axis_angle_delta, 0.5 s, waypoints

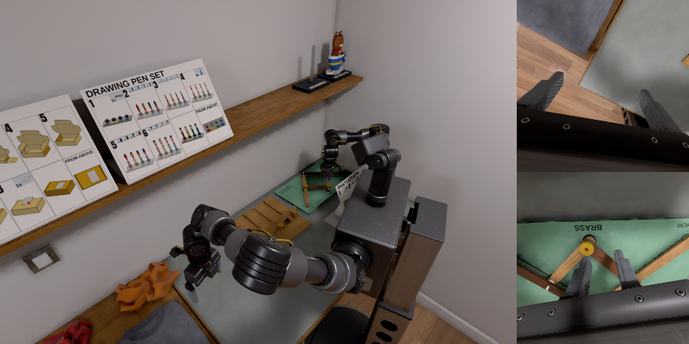R 364 -543 108, 0 0 -100, 9 100 0, 34. L 447 448 360, 0 0 -100, 0 -100 0, 110. Base. Camera 7 826 1201, 42 -69 -59, -87 -49 -4

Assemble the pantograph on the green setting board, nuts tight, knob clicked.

right position: 2.2 6.8 0.7; rotation: 0.00 0.00 1.00 33.5
left position: 0.0 0.0 0.0; rotation: -0.39 -0.87 -0.28 0.1
base: 0.0 0.0 0.0
